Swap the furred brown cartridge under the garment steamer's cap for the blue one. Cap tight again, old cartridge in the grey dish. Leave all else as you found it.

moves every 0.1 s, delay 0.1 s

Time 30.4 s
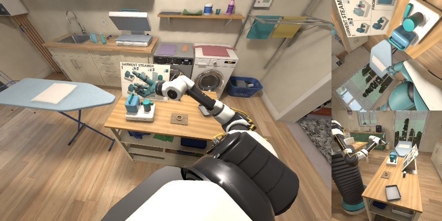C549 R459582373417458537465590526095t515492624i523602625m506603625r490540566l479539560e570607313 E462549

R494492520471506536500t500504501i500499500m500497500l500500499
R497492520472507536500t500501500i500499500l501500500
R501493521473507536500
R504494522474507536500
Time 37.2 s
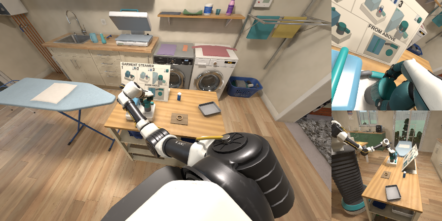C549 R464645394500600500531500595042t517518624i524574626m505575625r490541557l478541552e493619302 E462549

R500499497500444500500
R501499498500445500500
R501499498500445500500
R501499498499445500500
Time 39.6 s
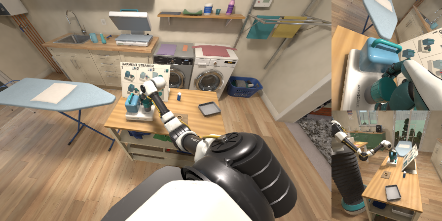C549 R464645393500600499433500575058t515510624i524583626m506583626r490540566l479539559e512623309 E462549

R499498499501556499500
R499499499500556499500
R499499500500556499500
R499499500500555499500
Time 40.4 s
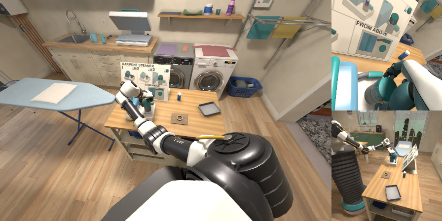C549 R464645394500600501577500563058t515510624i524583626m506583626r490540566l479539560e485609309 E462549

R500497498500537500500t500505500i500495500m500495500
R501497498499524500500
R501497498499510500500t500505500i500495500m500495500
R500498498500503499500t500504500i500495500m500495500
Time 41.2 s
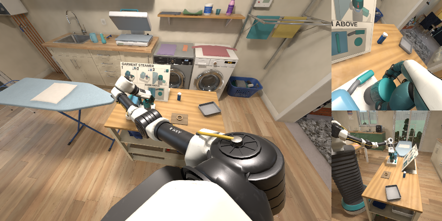C549 R464645394501600500595499530046t515515624i524576625m507576626r490540566l479539559e480597316 E462549

R499498498500482501500t504542486i498480495m499480493
R500497498500468500500t503540487r500500497l501500497
R500497498500459500500t503540486i498478495m500478493r500500497
R500498498500452500500l501501498
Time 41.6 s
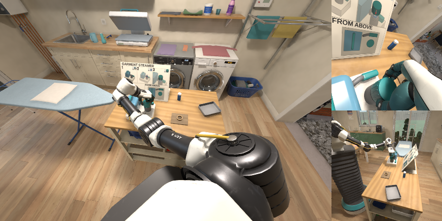C549 R464645393500600500576500565043t516518624i524575625m506576625r491540562l479539556e485610308 E462549

R500498498501447500500r500500497l500500498
R500498498501445500500
R500498498500445500500r500501497l500500498
R500498498500444500500
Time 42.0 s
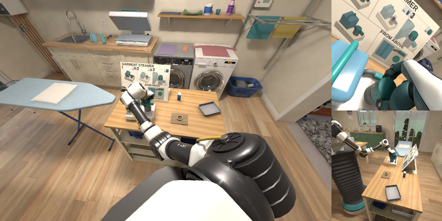C549 R464644393500600500507500600043t516518624i525575625m507576625r491540559l479540553e497622302 E462549

R500498498500444500500
R500498498500444500500r499501499l500501499
R500498498500445500500
R501498498499444500500
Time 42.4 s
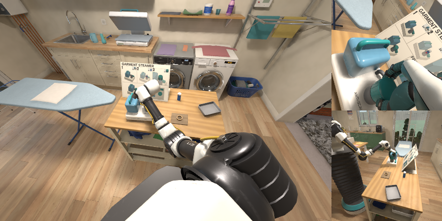C549 R464644393501600501432500573043t516518624i525575625m507576625r490541557l479541552e512623309 E462549

R501498498499444500500r500501499l500501499
R501498498499444500500
R501498498499447500500
R501498498498453500500
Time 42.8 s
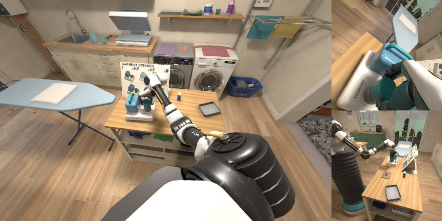C549 R464644393501600501400501502043t516518624i525574625m507576625r490542556l478542551e515612323 E462549

R501498499498459500500
R501498499499468500500t501524495i498488498m499488497
R501498498500482500500t500502500i500499500m500499500
R501498498500492500500t500498500i500502500m500502500
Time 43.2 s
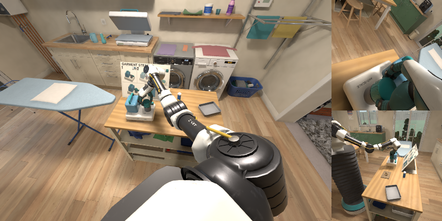C549 R464644393500600500410500457044t516516625i524575626m506576626r490542556l478542551e508598331 E462549

R501498498500496500500t500497500i500504500m501504500
R501499498500504499500t499491500i500508500m500508500r500499502l500499501
R500498498500519499500t499492500i500508500m500508500r500499504l500499504
R500498498500530500500t499497500i499503500m500502500l500499503
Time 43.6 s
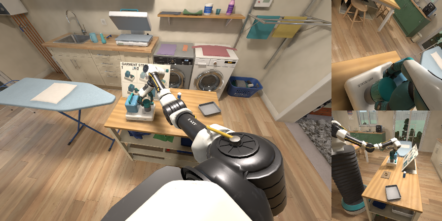C549 R464644393501600500406501465060t516509625i525583626m506584626r490541558l478541553e510601329 E462549

R500498498501537500500r500499506l501499505
R499498498501545500500t500502500
R498499498500552501500r500500504l501499504
R498499498500556501500r500500502l500500502
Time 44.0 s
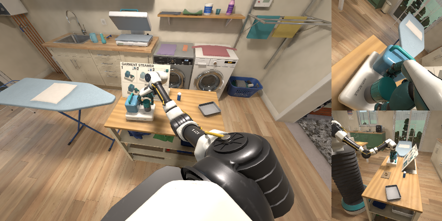C549 R464644393500600500404500528058t515510625i524583626m507583626r490540564l479539558e517616318 E462549

R498498499500556500500r500500502
R498498499500555500500l500500501
R499499499501556499500
R500499499501556499500
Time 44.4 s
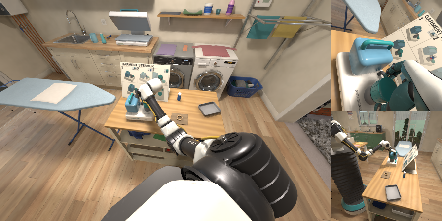C549 R464644393499600500456500590058t516510625i524583626m507583626r490540566l479539559e508624305 E462549

R499499499500555499500
R499499499500556499500
R499498500500556499500
R499498500500556499500
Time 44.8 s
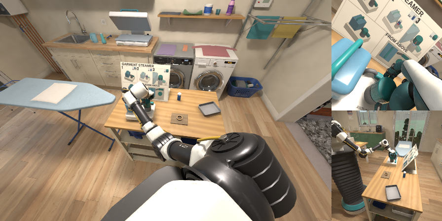C549 R464644394499600500535500594058t516510625i523583626m507583626r490540566l479539560e493619303 E462549

R500498499500554498500
R500498499499549498500
R500497499500544499500
R501497498500533500500t499505500i500495500m500495500
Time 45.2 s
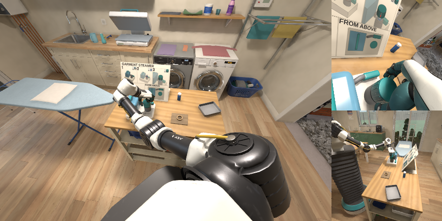C549 R464644394500600500589500546058t516510625i524583626m507583626r490540566l479539560e483603312 E462549

R501497498500518500500
R500497498500507500500t500504500i500495500m500494500
Rt500504500i500495500m500494500
Ri500494500m500494500
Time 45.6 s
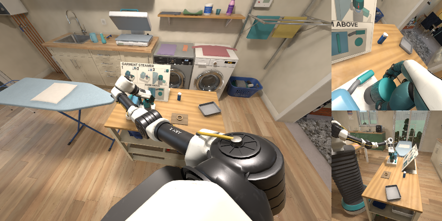C549 R464644394500600501595500530048t515514625i524577626m507577626r490540566l479539560e481598316 E462549

Rt500501500i500499500m500498499
Rt501516497i499492498m499492497r500500499l500500499
R499499498500491500500t503532492i499485496m499485494r500500497l500500497
R499498498500476500500t504541487i498479495m499480493l501500497
R499497498500464500500r500500497
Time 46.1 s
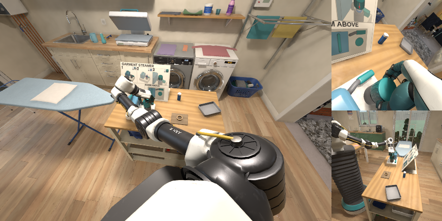C549 R464644393500600500592500539044t515517624i524575625m506576625r490540564l478539558e482603313 E462549

R499498498500456500500t504540486i498478494m500478492r500500497l501501498
R500498498500450500500t503540486m500478493l500500498
R500498498500446500500i497477494r500500497l500500498
R500498498500445500500l500500498
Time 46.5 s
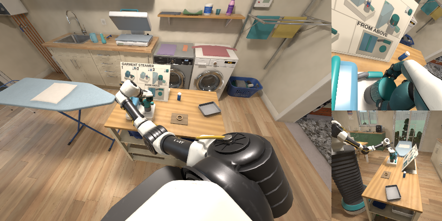C549 R464644394500600500547500588043t515518624i525575625m506576625r490540561l479540555e492618303 E462549

R500498498500445500500r500501497l500501498
R500498498500444500500
R500498497500444500500l500501498
R500498497500444500500r499501498
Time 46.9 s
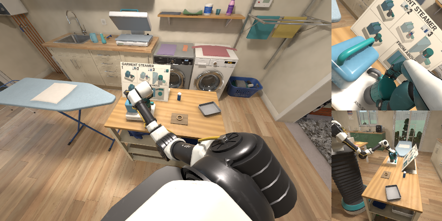C549 R464644393501600500468500595043t515517624i524575625m505575625r490541558l479541553e506624305 E462549

R501498498500444500500
R501498498499445500500
R501498498499445500500r500502499l500501499
R501499498498445500500
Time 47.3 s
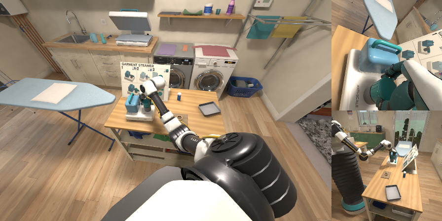C549 R464644393501600501409501542043t515517624i524575625m505575625r490542556l478541551e517617317 E462549

R501498498498450501500
R501498498499457501500
R501498499500461500500t502535490i498481496m500482494
R501498498500473499500t500515497i499492499m500492498
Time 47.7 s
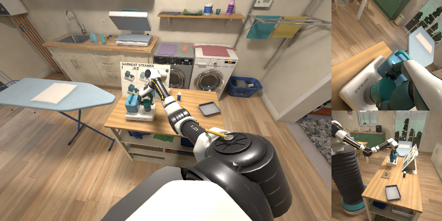C549 R464644393500600501404500473043t515517624i524575625m505575625r490543556l478542550e510602329 E462549

R501498498500487500500t500499500i500501500m500501500
R501498498500495500500t500497500i500503500m500503500
Rt500496500i500505500m500505500
R501499499500510499500t500492500i499509500m501509500r500498504l500498503
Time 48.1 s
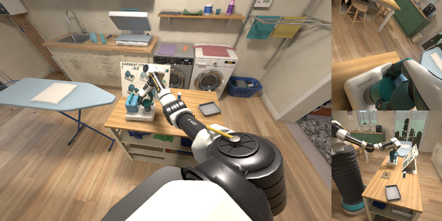C549 R464644393500600501411500455049t516514624i524578625m505578625r490543556l478542550e508598331 E462549

R500499498500525500500t500495500i499507500l500499503
R499498498500533500500t500498500i500502500m501502500r500498507l501498506
R499498498500541500500t500501500r500500504l501499503
R499498498500549500500t500502500i500498500r500500504
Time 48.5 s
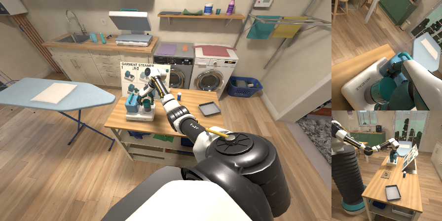C549 R464644393501600500400501490061t515509624i524584625m506585626r490541562l478540555e515611323 E462549

R499499497500554500500m500499500l500500502
R498498498501556501500r500500502
R498498499501557500500r500500502
R498498500501556500500l500500502
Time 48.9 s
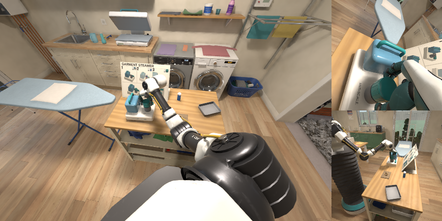C549 R464644393500600500424500564058t515510624i524583625m506583626r490541565l478540558e513623309 E462549

R499498500500555499500r500499501
R499500499500556499500
R499499499500556499500
R499499499500556499500l501500500
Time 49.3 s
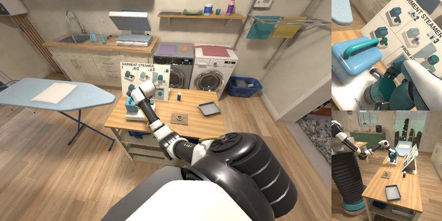C549 R464644393499600500495500600058t515511624i524583625m506583626r490540566l478539559e498622302 E462549

R500498500500556498500
R500498500500556498500
R499497499500551499500
R500497499500546499500
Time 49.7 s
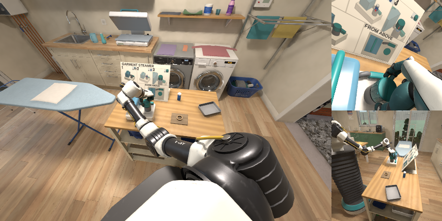C549 R464644394499600500569501572058t515511624i524583625m506583626r490540566l479540559e486610309 E462549

R500497498500540499500t500505500i500495500m500495500
R501497498500526499500
R501497498500511500500i500495500m500495500
R501498498500503500500t499504500i500495500m500495500
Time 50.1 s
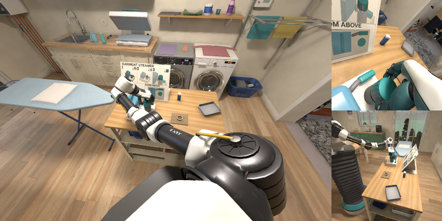C549 R464644394500600500595500532050t516514625i524578625m506579626r490540566l479540559e481598315 E462549

R500497498500501500500t499499500i500495500m500494500
Rt499500500i500499500m500499500
Rt501516498i499493499m500493498r500500499l500500499
R499498498500497500500t503532492i498486497m500487495r500500497l500500497
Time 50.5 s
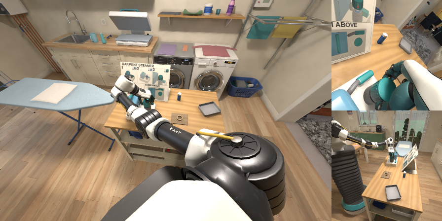C549 R464644394500600500595500530048t515513625i524576626m506576626r490540566l479539559e480598316 E462549

R499498498500484500500t504542486i498480495m500481493
R499498499500469500500t504540487r500500497l501500497
R500498499500460500500t504541486i498477494m500478492r500500497
R500498498500453500500r500500497l501501498
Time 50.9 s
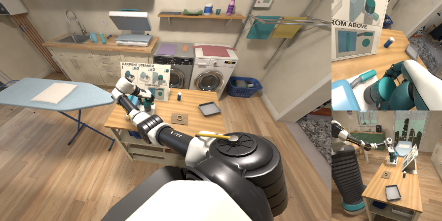C549 R464644394500600500582500558043t515517624i524575625m506576625r490540562l479540556e485609309 E462549

R500498498500448500500r500500497l500500498
R499498498500445500500
R499498498501444500500m499479493r500501497l500500498
R500498498501444500500
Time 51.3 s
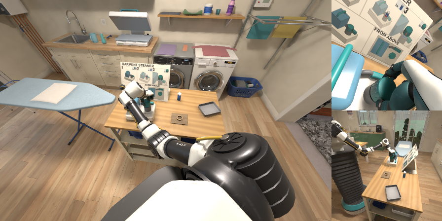C549 R464644393500600500519500598043t515517624i524575625m507575625r490540559l479540554e497622302 E462549

R500498498500445500500
R500498498500445500500r499501499l500501499
R500498497500444500500
R500498497499445500500
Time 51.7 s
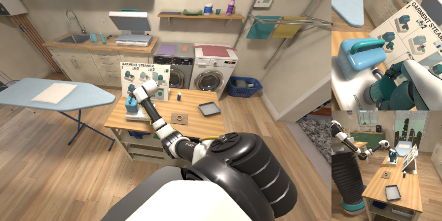C549 R464643393500600501441500581043t515517624i524575625m506575625r490541557l479541552e512623309 E462549

R500499498499445500500r500501499l500501499
R500498497499444500500
R501498497499446500500
R501498498499452500500
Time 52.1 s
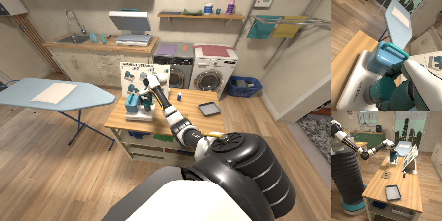C549 R464643393501600501401501513043t515517624i524575625m506575625r490542556l478542551e515612323 E462549

R501499498499458500500
R501498497500467500500t502524495i498487498m500488497
R501498497500481500500t500502500i500499500m500499500
R501498497500492500500t500498500i500502500m500502500
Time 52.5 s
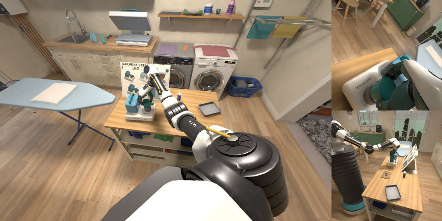C549 R464643393500600500409500459044t515516625i524575626m506575625r490542556l478542551e508599331 E462549

R501498498500496500500t500497500i500504500m500504500
R501499498500504500500t500491499i500509500m500509500r500499502l500499501
R500499499501519499500t500493500m501509500r500499504l500498504
R500499498501531500500t500497500i500503500m501503500l501497504
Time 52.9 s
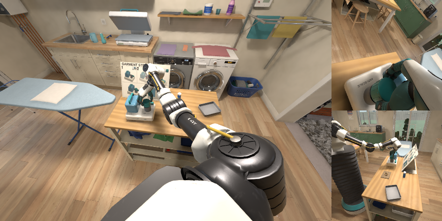C549 R464643393500600500408500460058t515510624i524583626m506583626r490541557l478541552e510602329 E462549

R499497498500539500500t500502500i500499500r500499506l501499505
R499498498500547500500
R498498498500552500500m500499500r500500504l500500503
R498499498501555501500t500501500r500500502
